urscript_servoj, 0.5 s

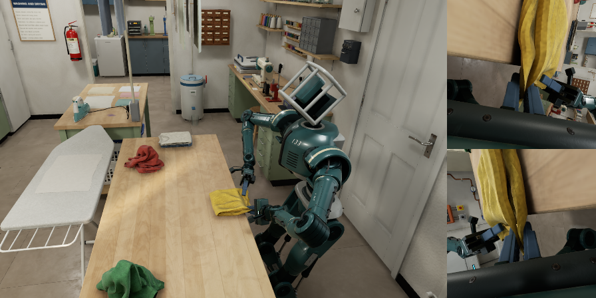R joints 68 66 -119 134 151 12 -21, 302 -73 887, 33 83 -46, 3 -50 -87, 8. L joints 78 57 -130 135 145 21 -10, 301 49 887, 33 -82 -47, -2 -51 86, 8. Torso joints 410. Base. Camera 639 1154 1790, -16 -88 -46, -99 17 2
servoj([1.1928, 1.1511, -2.0721, 2.3454, 2.6284, 0.2013, -0.3696]) # right
rq_move(236) # right
servoj([1.3578, 0.9928, -2.2608, 2.3589, 2.5295, 0.3727, -0.1703]) # left
rq_move(236) # left
set_torso([0.410])
set_base([0.000, 0.000, 0.0000])

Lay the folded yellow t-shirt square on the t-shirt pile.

servoj([1.4757, 1.1468, -2.2374, 2.4174, 2.8444, 0.2258, -0.1308]) # right
rq_move(245) # right
servoj([1.5119, 1.0331, -2.2571, 2.4346, 2.8032, 0.3335, -0.0208]) # left
rq_move(238) # left
set_torso([0.412])
